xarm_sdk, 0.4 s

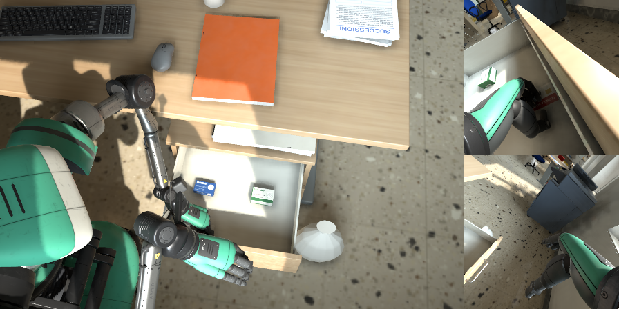R 555 14 555, 0 0 -100, 100 0 0, 96, tips 15 -12 123, 21 106 124, 4 106 125, -13 107 122, -28 104 102. L 425 229 -3, -4 -24 -97, -100 -1 5, 9, tips 17 -29 107, 18 -64 107, 6 -43 75, -10 -40 66, -21 -39 60. Camera 635 -256 1577, -8 45 -89, 99 16 -1
right.set_servo_cartesian([554.9, 13.7, 554.5, -179.9, 0.0, 90.1])
right.set_gripper_position(850)
right.move_thumb(14.9, -11.9, 123.1)
right.move_index(21.1, 105.6, 124.2)
right.move_middle(3.9, 106.2, 125.3)
right.move_ring(-12.6, 106.7, 121.6)
right.move_little(-28.2, 104.3, 102.2)
left.set_servo_cartesian([425.3, 229.0, -3.1, 177.2, -13.6, -88.6])
left.set_gripper_position(84)
left.move_thumb(17.4, -29.2, 106.7)
left.move_index(18.0, -64.1, 107.1)
left.move_middle(6.2, -43.3, 74.7)
left.move_ring(-9.8, -40.0, 66.2)
left.move_little(-21.3, -39.0, 59.8)

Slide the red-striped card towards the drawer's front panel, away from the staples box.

right.set_servo_cartesian([555.2, 13.8, 554.5, -179.9, 0.0, 90.1])
left.set_servo_cartesian([464.0, 228.5, -4.9, 177.2, -13.6, -89.0])
left.set_gripper_position(90)
left.move_thumb(17.2, -28.5, 106.2)
left.move_index(17.4, -65.2, 107.5)
left.move_middle(6.2, -43.8, 74.5)
left.move_ring(-9.8, -40.1, 65.9)
left.move_little(-20.8, -38.3, 59.8)
